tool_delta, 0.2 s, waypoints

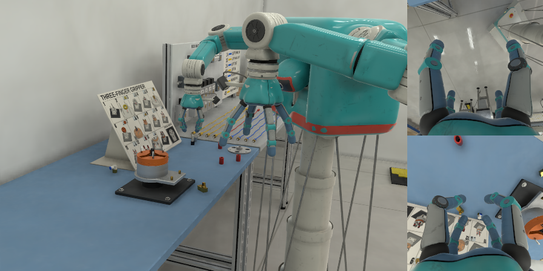R -34 386 1515, -2 100 -3, -71 -3 -71, 47, tips 0 -31 123, 30 0 123, 0 30 124, -30 0 123. L 117 232 826, 0 100 0, -22 0 97, 126, tips 0 73 123, 73 0 123, 0 -73 123, -73 0 123. Base. Camera 536, 1 26 96, 100 -3 0

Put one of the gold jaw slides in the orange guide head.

R422519570502499588501t500499500i501500500m500501500r499500500 L500501499 B499500500
